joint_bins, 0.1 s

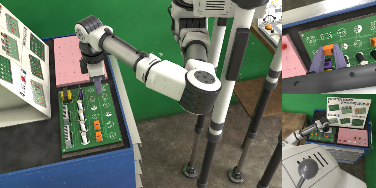R joints -97 95 77 132 -103 -96 -55, 537 175 1032, 0 0 -100, -32 95 0, 21. Torso joints 687. Base. Camera 308 914 1732, 8 -71 -70, -100 -10 -2

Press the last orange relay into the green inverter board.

121 128 126 126 127 126 136 0 125 128 128 128
